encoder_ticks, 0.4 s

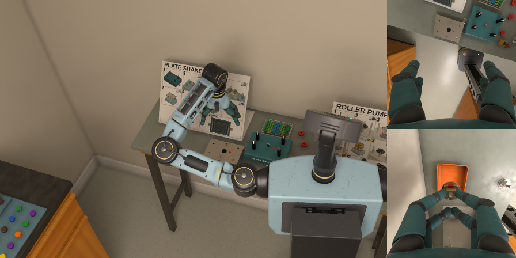R joints 87 84 -91 72 -89 87 0, 420 -596 147, -1 0 -100, -98 20 1, 12, tips 19 -15 131, 19 13 131, -19 6 128, -19 -6 128. L joints 111 77 -80 112 -73 116 -51, 379 345 345, 0 0 -100, 0 -100 0, 112, tips 19 66 131, 19 -66 131, -19 -66 131, -19 66 131. Torso joints 779. Base. Camera -787 138 1638, 64 17 -75, 12 -98 -12
3042,2999,1009,2865,1031,3032,2046,12,19,-15,131,19,13,131,-19,6,128,-19,-6,128,3307,2927,1136,3328,1217,3362,1473,112,19,66,131,19,-66,131,-19,-66,131,-19,66,131,779,0,0,2048

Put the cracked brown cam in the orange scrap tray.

2979,2954,873,2818,1100,2840,2033,0,19,-4,128,19,-5,123,-19,-1,124,-19,1,124,3307,2927,1136,3328,1217,3363,1473,112,19,66,131,19,-66,131,-19,-66,131,-19,66,131,779,0,0,2048
